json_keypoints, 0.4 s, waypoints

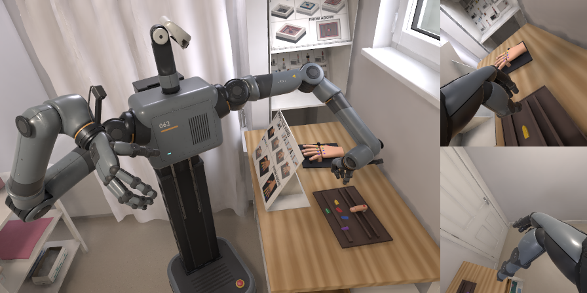R 450 -187 576, 23 77 -59, 88 -43 -22, 96, tips 17 -13 122, 29 106 123, 6 107 125, -18 107 121. L 318 576 94, -1 2 -100, 94 -35 -1, 20, tips 17 -28 124, 25 -65 125, 6 -65 125, -13 -40 67. Base. Camera 965 -244 953, -76 33 -56, 46 88 -11
{"right": {"points": [422.0, -279.6, 647.0, 399.1, -162.1, 588.4, 500.7, -212.1, 563.2], "thumb": [16.8, -12.6, 122.0], "index": [29.1, 106.0, 123.5], "middle": [5.6, 106.9, 124.6], "ring": [-18.0, 106.8, 121.1]}, "left": {"points": [319.5, 574.0, 213.6, 337.3, 568.7, 93.3, 299.5, 583.0, 93.9], "thumb": [17.3, -28.1, 123.8], "index": [25.1, -65.1, 124.9], "middle": [5.6, -64.9, 124.6], "ring": [-13.1, -40.2, 66.6]}, "base": [0.0, 0.0, 0.000]}

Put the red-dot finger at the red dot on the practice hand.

{"right": {"points": [421.4, -279.5, 646.6, 398.4, -162.0, 588.0, 500.1, -211.9, 562.9]}, "left": {"points": [419.0, 559.0, 199.3, 436.1, 546.7, 79.5, 399.3, 563.5, 79.3], "thumb": [17.1, -27.5, 123.8], "index": [25.4, -65.2, 125.0], "middle": [5.6, -65.7, 124.5], "ring": [-13.3, -40.2, 66.2]}}
